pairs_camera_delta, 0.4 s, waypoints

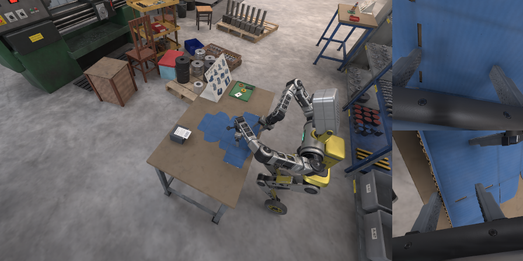R 475 -16 1270, -38 41 83, -81 -58 -8, 52. L 345 76 1291, 19 68 71, 45 -70 55, 103. Base. Camera 1081, 2 -61 -79

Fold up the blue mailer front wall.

R: position x=-23 y=-8 z=+11 rotation rx=+0.9 ry=-1.9 rz=+0.8 grip=-14 | L: position x=+1 y=+10 z=+11 rotation rx=-1.8 ry=+0.2 rz=+0.2 grip=+1 | base forward=+0 left=+0 turn_left=+0.0
